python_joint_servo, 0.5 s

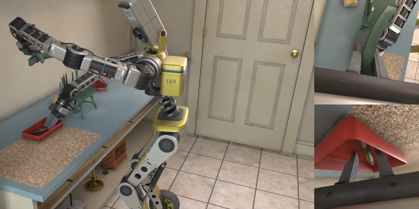R joints 74 -12 -98 54 -116 41 26, 531 213 22, 39 49 -78, -77 63 0, 34. L joints 111 27 -90 40 128 -104 106, 556 185 359, -7 -53 -85, -99 14 0, 18. Torso joints 379. Base. Camera -262 1565 798, 16 -90 -40, -98 -19 3
right.servo_j([1.294, -0.210, -1.707, 0.936, -2.028, 0.714, 0.452])
right.gripper.move(0.034)
left.servo_j([1.943, 0.469, -1.573, 0.694, 2.236, -1.822, 1.853])
left.gripper.move(0.018)
torso.move(0.379)
base.move(0.000, 0.000, 0.000)

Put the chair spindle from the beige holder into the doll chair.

right.servo_j([1.356, -0.195, -1.692, 0.986, -1.982, 0.763, 0.494])
left.servo_j([1.944, 0.470, -1.573, 0.696, 2.236, -1.821, 1.853])
left.gripper.move(0.000)
